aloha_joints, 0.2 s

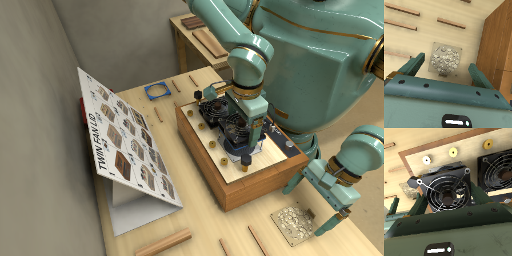R joints 133 0 -111 86 151 -89 120, 457 48 177, 0 0 -100, -33 -94 0, 91. L joints 109 72 -111 132 80 -68 68, 471 263 58, 47 -17 -87, -33 -94 0, 107. Torso joints 269. Base. Camera 843 323 660, -44 -55 -71, -74 67 -6
[1.908, 1.251, -1.932, 2.308, 1.389, -1.183, 1.195, 0.97, 2.317, 0.005, -1.945, 1.492, 2.638, -1.553, 2.090, 0.83, 0.269, 0.000, 0.000, 0.000]

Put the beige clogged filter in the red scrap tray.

[1.909, 1.250, -1.932, 2.308, 1.390, -1.184, 1.195, 0.97, 2.314, 0.006, -1.947, 1.497, 2.631, -1.547, 2.092, 0.74, 0.269, 0.000, 0.000, 0.000]
